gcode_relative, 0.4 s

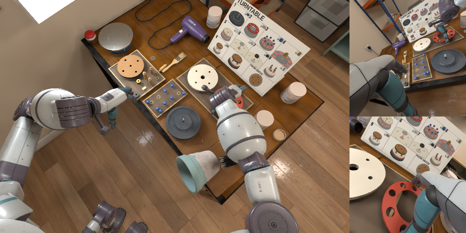R 967 -195 775, 0 0 -100, 95 -32 0, 119, tips 21 -36 139, 30 151 139, 6 153 139. L 621 158 955, 0 0 -100, -100 0 0, 119, tips 21 14 152, 30 -130 154, 6 -130 154. Base. Camera 481 -184 1695, 29 18 -94, 51 -86 -1

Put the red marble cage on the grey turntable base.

T1 G91 G1 X0.1 Y0.0 Z2.5
T1 M100 (thumb) -0.1 3.6 2.9
T1 M100 (index) 0.0 -2.9 1.9
T1 M100 (middle) 0.0 -2.2 0.8
